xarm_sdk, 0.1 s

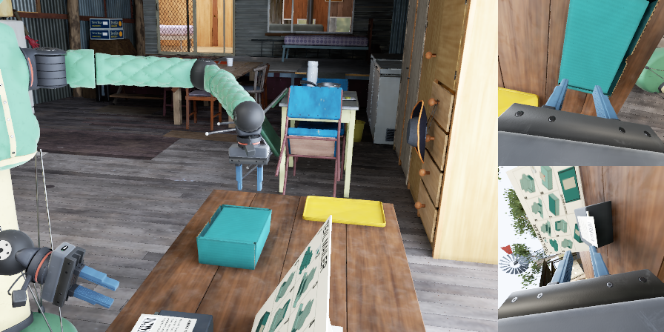R 968 -129 135, 79 51 -34, -29 -19 -94, 32. L 838 439 170, 2 1 -100, -87 -49 -3, 48. Base. Camera 1682 -550 646, -62 72 -30, 76 65 1
right.set_servo_cartesian([967.7, -128.8, 135.5, -110.1, -0.2, -56.9])
right.set_gripper_position(248)
left.set_servo_cartesian([837.9, 439.3, 170.5, -178.5, -0.1, -60.4])
left.set_gripper_position(367)
base.move(0.0, 0.0, 0.0)

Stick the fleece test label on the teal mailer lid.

right.set_servo_cartesian([973.8, -127.4, 123.3, -110.0, -0.2, -56.9])
left.set_servo_cartesian([837.7, 439.4, 170.6, -178.4, -0.1, -60.4])
base.move(-0.2, 0.0, 0.0)
